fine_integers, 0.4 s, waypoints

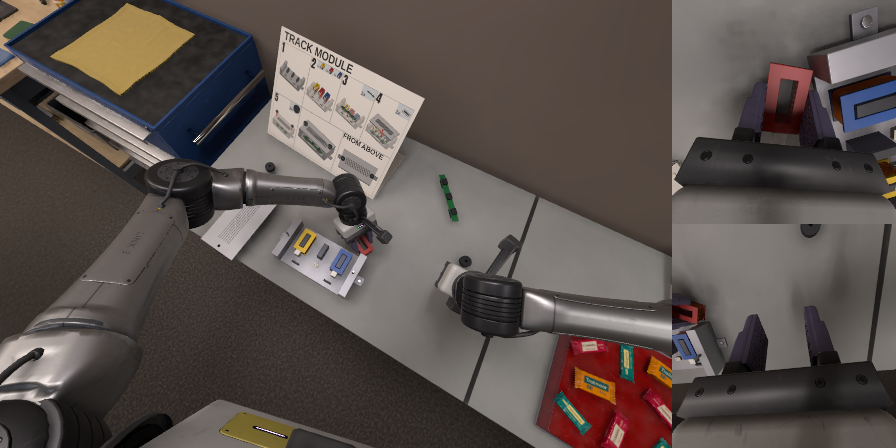R 362 -206 164, 36 -9 -93, -25 -97 0, 41. L 441 3 24, -29 -31 -91, -74 67 1, 36. Base. Head 14 69. Camera 214 14 712, 35 9 -93, 25 -97 0
36200,-20634,16360,30127,-3904,5887,4053,44096,330,2423,11116,-24950,2396,3557,0,0,0,2508,11996

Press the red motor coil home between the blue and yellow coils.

36202,-20625,16392,30127,-3904,5886,4054,44243,355,13219,16633,-22185,3624,2619,-6,-18,-3,2511,11995
